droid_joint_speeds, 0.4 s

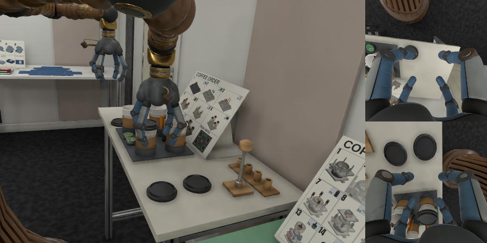R joints 64 93 -104 135 82 -77 -56, 484 -256 139, 0 0 -100, -61 79 0, 92, tips 0 -56 179, 56 0 179, 0 56 179, -56 0 179. L joints 78 89 -92 142 88 -89 25, 440 319 208, 0 -1 -100, -79 62 -1, 92, tips 0 56 179, 56 0 179, 0 -56 179, -56 0 179. Torso joints 405. Base. Camera 222 -972 453, 41 85 -33, 91 -41 9

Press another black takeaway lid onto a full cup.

[0.40, -0.06, -0.26, -0.10, -0.21, 0.16, -0.46, 0.53, 0.000, 0.000, 0.000, 0.000, 0.000, 0.000, 0.000, 0.000, 0.000, 0.000, 0.000, 0.000, 0.00, 0.00, -0.01, 0.00, -0.01, 0.00, 0.00, 0.53, 0.000, 0.000, 0.000, 0.000, 0.000, 0.000, 0.000, 0.000, 0.000, 0.000, 0.000, 0.000, 0.002, 0.000, 0.000, 0.000]
